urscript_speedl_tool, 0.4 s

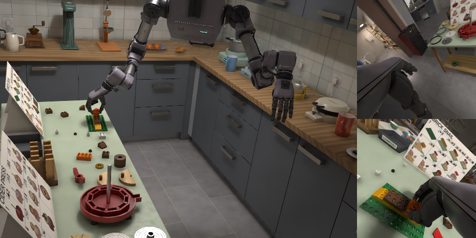R -360 824 1878, 0 100 0, -95 0 -32, 25, tips 16 26 124, 22 66 125, 5 66 125, -12 43 55, -28 40 51. L 445 551 1407, 0 100 0, 17 0 99, 96, tips 15 12 123, 26 -105 124, 5 -106 125, -16 -106 122, -40 -102 103. Base. Camera 1730, 4 40 92, 99 -10 0

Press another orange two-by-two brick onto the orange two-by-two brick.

speedl(in_tool([-0.002, -0.001, 0.027, 0.00, 0.00, 0.00]), a=5) # right
rq_move(228) # right
set_thumb([0.000, 0.000, 0.000]) # right
set_index([0.000, 0.000, 0.000]) # right
set_middle([0.000, 0.000, 0.000]) # right
set_ring([0.000, 0.000, 0.000]) # right
set_little([0.000, 0.000, 0.000]) # right
speedl(in_tool([0.000, 0.000, 0.000, 0.00, 0.00, 0.00]), a=5) # left
rq_move(0) # left
set_thumb([0.000, 0.000, 0.000]) # left
set_index([0.000, 0.000, 0.000]) # left
set_middle([0.000, 0.000, 0.000]) # left
set_ring([0.000, 0.000, 0.000]) # left
set_little([0.000, 0.000, 0.000]) # left
set_base([0.000, 0.001, 0.000])
